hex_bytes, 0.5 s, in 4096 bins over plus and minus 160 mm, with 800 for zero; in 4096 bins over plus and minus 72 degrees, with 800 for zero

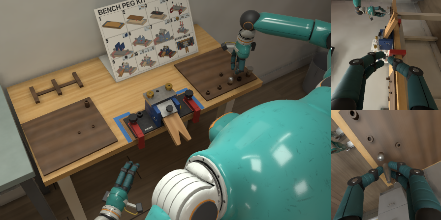R 316 853 970, 0 100 5, -5 -5 100, 8, tips 0 -13 145, 12 13 146, -12 11 146. L -76 886 521, 34 -1 94, -1 100 2, 6, tips 0 12 145, 12 -11 147, -12 -11 146. Base. Camera 934, 2 75 66, 100 -3 0

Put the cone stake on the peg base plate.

DF063061C7FC80F6F9FFF8008008008008008008008008008037FA801800800800F18800800800800800800800800800800800800
